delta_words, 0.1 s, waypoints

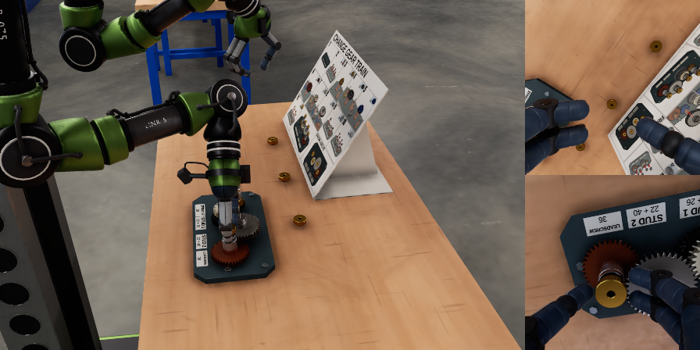R -78 613 787, 0 100 -1, -3 1 100, 32, tips 0 -27 146, 12 23 147, -12 22 146. L -29 447 1157, 0 100 0, 80 0 61, 38, tips 0 28 130, 12 -27 130, -12 -27 131. Base. Camera 698, -1 53 85, 100 2 0

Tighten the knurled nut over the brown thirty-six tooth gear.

R right 1 up 1 tipaway 0 open 2t500501500i500501500m500503500 L down 1 tipaway 0 close 1t500500500i500501500m500500500
